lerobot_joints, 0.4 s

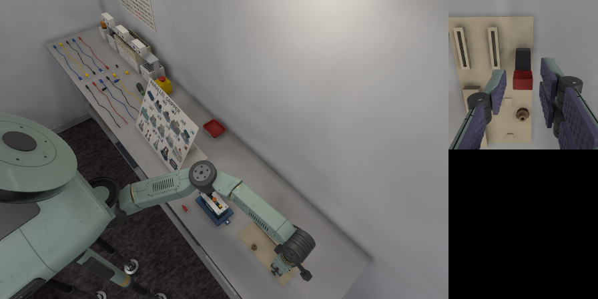R joints 29 107 95 64 73 93 4, 528 -558 114, 0 0 -100, -99 12 0, 34. Torso joints 611. Base. Camera 215 -531 1094, 45 39 -81, 68 -73 3
{"j1.pos": 28.9, "j2.pos": 106.5, "j3.pos": 94.5, "j4.pos": 64.1, "j5.pos": 73.2, "j6.pos": 93.3, "j7.pos": 4.3, "grip.pos": 29, "t1.pos": 610.6, "forward.pos": 0.0, "left.pos": 0.0, "turn_left.pos": 0.0}

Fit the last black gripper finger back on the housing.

{"j1.pos": 27.8, "j2.pos": 103.0, "j3.pos": 96.5, "j4.pos": 67.3, "j5.pos": 75.5, "j6.pos": 89.2, "j7.pos": 3.8, "grip.pos": 29, "t1.pos": 610.6, "forward.pos": 0.0, "left.pos": 0.2, "turn_left.pos": 0.0}
